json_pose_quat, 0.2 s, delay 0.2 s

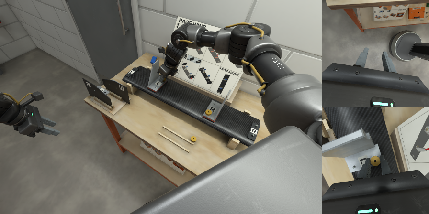R 690 -328 111, 31 13 -94, 39 -92 0, 27. L 580 214 148, 6 -33 -94, -98 -19 0, 40. Base. Head -26 52. Camera 118 -33 679, 55 -27 -79, -44 -90 0
{"right": {"position": [0.690, -0.328, 0.111], "rotation": [0.035, -0.965, -0.197, -0.169], "gripper": 0.027}, "left": {"position": [0.580, 0.214, 0.148], "rotation": [0.110, 0.760, -0.627, 0.132], "gripper": 0.040}, "base": [0.000, 0.000, 0.000], "head": [-0.454, 0.908]}

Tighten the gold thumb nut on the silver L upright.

{"right": {"position": [0.689, -0.329, 0.111], "rotation": [0.036, -0.964, -0.204, -0.169], "gripper": 0.040}, "left": {"position": [0.581, 0.214, 0.148]}}
